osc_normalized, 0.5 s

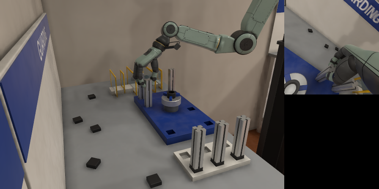R 661 -80 154, 1 2 -100, 99 13 1, 20, tips 20 37 148, 26 76 150, 6 76 150, -16 70 146. Base. Camera 900 873 532, -20 -89 -41, -97 23 -4

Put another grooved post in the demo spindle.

[0.000, 0.000, 0.128, -0.015, 0.006, -0.011, 0.14, -0.004, -0.111, -0.002, 0.007, 0.079, 0.001, 0.000, 0.079, 0.001, 0.000, 0.111, 0.000, 0.000, 0.000, 0.000]
